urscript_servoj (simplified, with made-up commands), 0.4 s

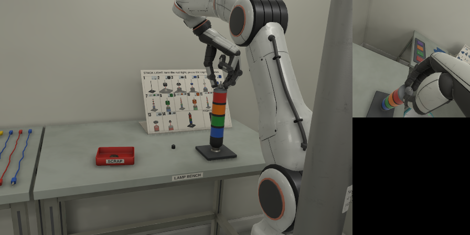R joints 16 25 62 -80 124 58, 587 -293 275, 2 -1 -100, -52 -86 0, 20, tips 20 47 176, 33 88 177, 9 87 178, -14 60 80, -31 59 72. Torso joints 389. Camera -215 487 461, 77 -57 -28, -58 -81 4
servoj([0.2826, 0.4436, 1.0902, -1.3896, 2.1660, 1.0131])
rq_move(218)
set_thumb([0.020, 0.047, 0.176])
set_index([0.033, 0.088, 0.177])
set_middle([0.009, 0.087, 0.178])
set_ring([-0.014, 0.060, 0.080])
set_little([-0.031, 0.059, 0.072])
set_torso([0.389])

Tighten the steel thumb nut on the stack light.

servoj([0.2936, 0.2697, 1.3311, -1.1801, 1.7446, 0.9438])
rq_move(207)
set_thumb([0.021, 0.043, 0.176])
set_index([0.033, 0.091, 0.177])
set_middle([0.009, 0.091, 0.178])
set_ring([-0.014, 0.059, 0.080])
set_little([-0.030, 0.059, 0.072])
